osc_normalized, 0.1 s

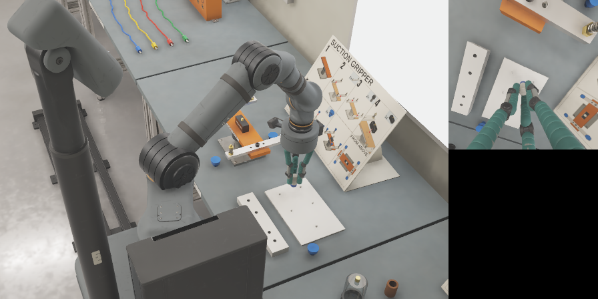R 308 -462 66, 1 -1 -100, 92 -39 1, 16. Base. Camera -695 229 1273, 67 -31 -67, -42 -91 0

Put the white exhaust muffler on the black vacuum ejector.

[0.111, 0.028, 0.094, 0.001, 0.009, 0.151, 1.00, 0.000, 0.000, 0.000]
